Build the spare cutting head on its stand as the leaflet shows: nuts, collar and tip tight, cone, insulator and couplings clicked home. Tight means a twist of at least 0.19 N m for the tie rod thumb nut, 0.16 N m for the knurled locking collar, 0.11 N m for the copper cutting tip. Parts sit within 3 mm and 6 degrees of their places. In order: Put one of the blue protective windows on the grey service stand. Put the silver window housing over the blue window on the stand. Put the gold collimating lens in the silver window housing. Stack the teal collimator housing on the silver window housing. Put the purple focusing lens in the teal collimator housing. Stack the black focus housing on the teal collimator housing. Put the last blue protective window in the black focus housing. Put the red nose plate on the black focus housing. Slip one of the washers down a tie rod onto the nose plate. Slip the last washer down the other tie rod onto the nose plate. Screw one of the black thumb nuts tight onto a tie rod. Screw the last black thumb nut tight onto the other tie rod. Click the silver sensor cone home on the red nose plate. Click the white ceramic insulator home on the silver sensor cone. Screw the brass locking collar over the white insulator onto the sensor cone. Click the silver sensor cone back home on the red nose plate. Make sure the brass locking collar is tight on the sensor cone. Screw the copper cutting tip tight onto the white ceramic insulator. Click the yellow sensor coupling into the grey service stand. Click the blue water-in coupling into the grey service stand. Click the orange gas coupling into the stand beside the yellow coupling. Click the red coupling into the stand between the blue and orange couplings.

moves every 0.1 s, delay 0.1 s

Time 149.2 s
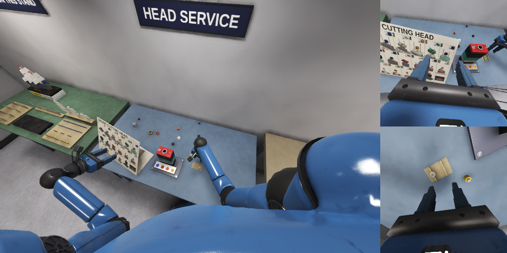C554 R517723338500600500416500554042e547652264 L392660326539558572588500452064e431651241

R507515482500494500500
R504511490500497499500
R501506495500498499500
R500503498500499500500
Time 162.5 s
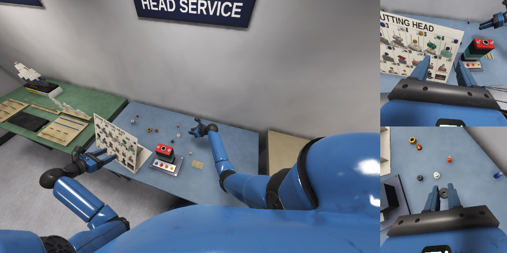C554 R497695384440571537552499585022e545648284 L392660326539558572588500452064e431651241

R459468465499470501500
R459468465500470501500
R460469464500471501500
R460469464499472501500
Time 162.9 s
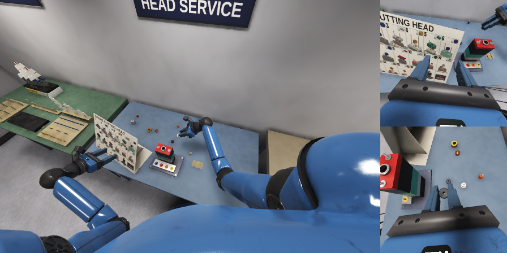C554 R480681369430571508511500599022e541646287 L392660326539558572588500452064e431651241

R460471464499473500500
R462474467500476500500
R464477469500480501500
R469483473499485501500
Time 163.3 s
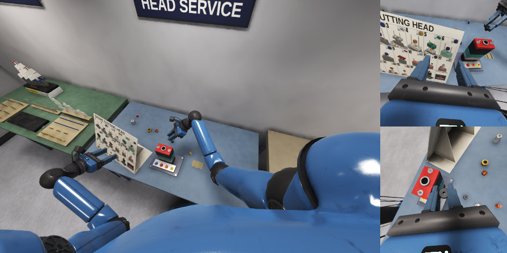C554 R463670354432571483475500597022e534643292 L392660326539558572588500452064e431651241

R475490478499490501500
R483497485500493501500
R490502492500496500500
R496503496
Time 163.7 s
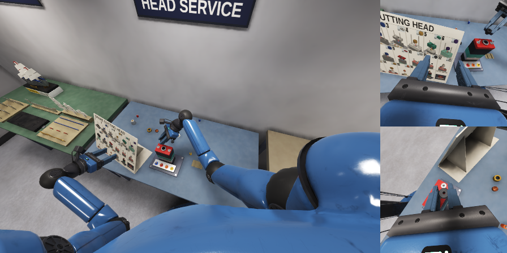C554 R455669347434571474464501593022e530642293 L392660326539558572588500452064e431651241

R499502499
hold
hold
hold
R495500497
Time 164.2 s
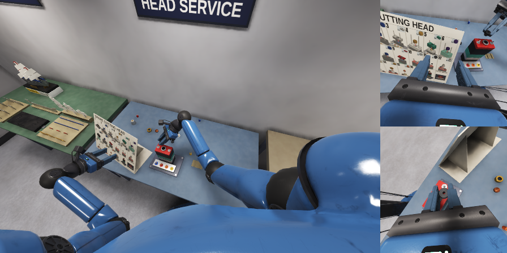C554 R454669347434571474464501593022e530642293 L392660326539558572588500452064e431651241

R490501495
R488504494
R487506494500499501500
R490505496
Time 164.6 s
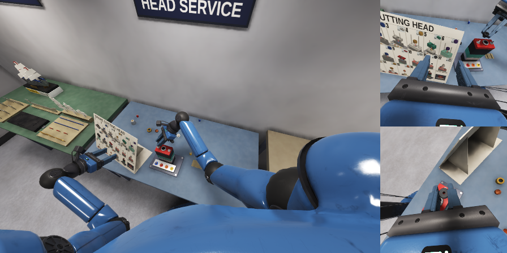C554 R450670345434571474464501593022e529642292 L392660326539558572588500452064e431651241

R495504498
R498503499
R500502499
R500503499
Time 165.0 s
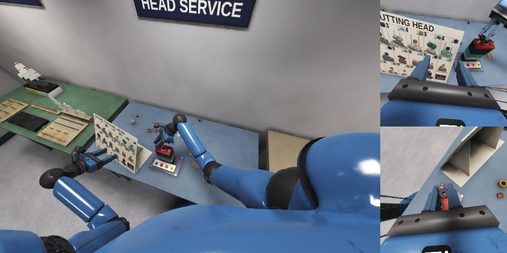C554 R448672344434570474463500593022e528642292 L392660326539558572588500452064e431651241

R500504500
R500504500
R501503500
R501502500
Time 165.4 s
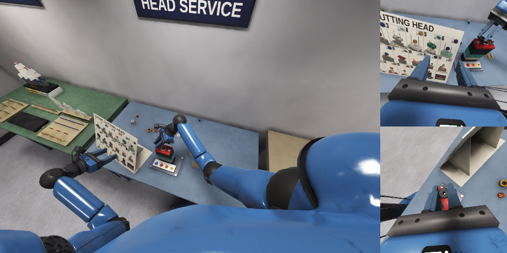C554 R448674344434570474463500593022e528642292 L392660326539558572588500452064e431651241

hold
hold
R500502500
R500504499500500500511
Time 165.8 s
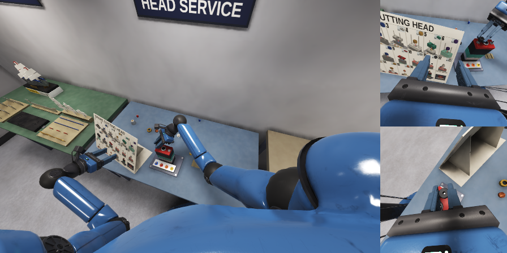C554 R448675344434570474463500593022e528642292 L392660326539558572588500452064e431651241

hold
hold
R500501500
R500500500501500498500
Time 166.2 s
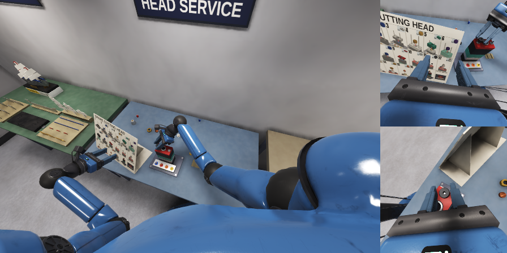C554 R448676344434570474463500593033e528642291 L392660326539558572588500452064e431651241

R501500500505500488500
R502501501510500476500
R502502501513500468500
R502502501515500464500
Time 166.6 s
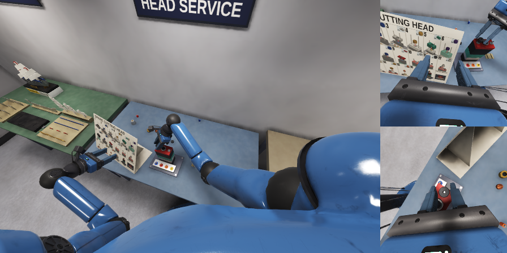C554 R448676344459590484463500593033e521640292 L392660326539558572588500452064e431651241

R503502501514501465500
R504501501512497471500
R503500501509476483500
R502500501504455494500
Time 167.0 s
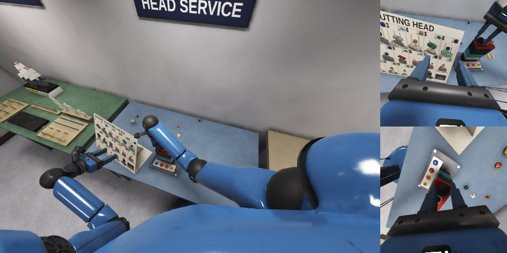C554 R450677345500600500449500586033e509634293 L392661326539558572588500452064e432651241

R502500500500446499500
R501500500499445500500
R500500500500444500500
R499500500500444500500
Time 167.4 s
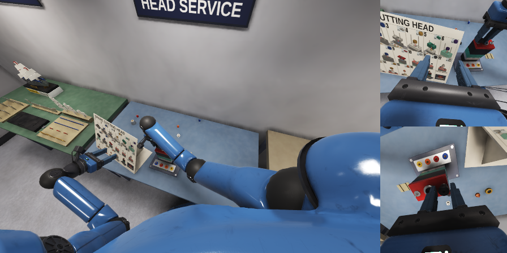C554 R450677345500600501400500509033e508634293 L392660326539558572588500452064e431651241

R499500499500445500500
R500499500500445500500
R501500500500444500500
R501500500500444499500
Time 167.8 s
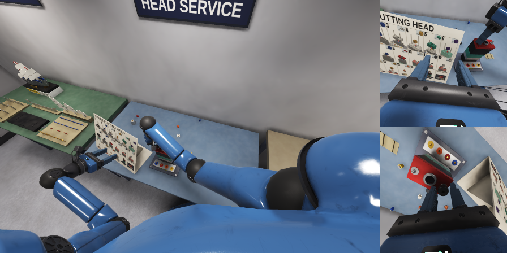C554 R450677345500600501421500439033e509634293 L392660326539558572588500452064e431651241

R500500500500444499500
R500499500500445500500
R500499499500445500500
R500500499500444500500
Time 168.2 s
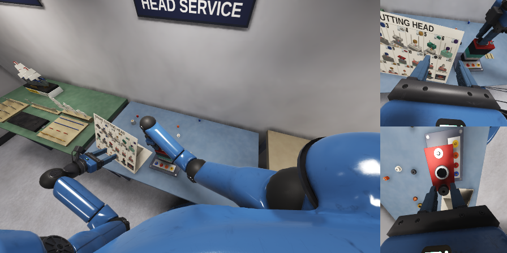C554 R450677345500600501505501400033e509634293 L392660326539558572588500452064e431651241

R500500500500444499500
R500500500500445499500
R500499500500445500500
R500500500500444500500
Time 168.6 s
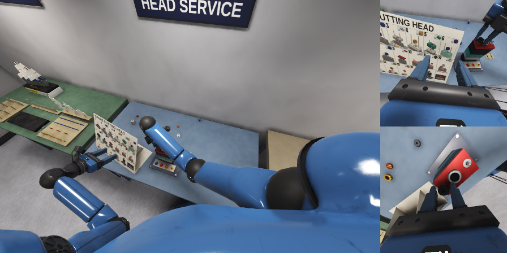C554 R450677345500600500572500430033e509634293 L392660326539558572588500452064e431651241

R500500500500444500500
R500500500500444500500
R501499500500444500500
R501499500500449500500
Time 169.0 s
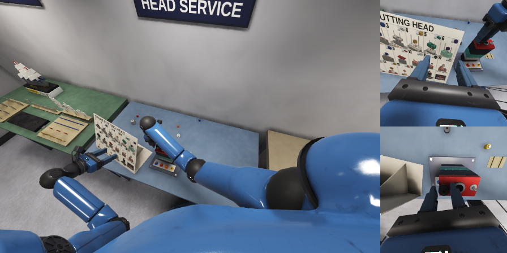C554 R450677345500600500600500509033e509634293 L392660326539558572588500452064e431651241

R500500500500469500500
R500500500500489500500
hold
hold
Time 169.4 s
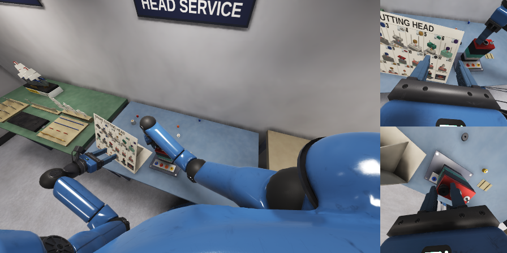C554 R450677345500600500593500537033e509634293 L392660326539558572588500452064e431651241

hold
R500500499
R500500499500500500467
hold
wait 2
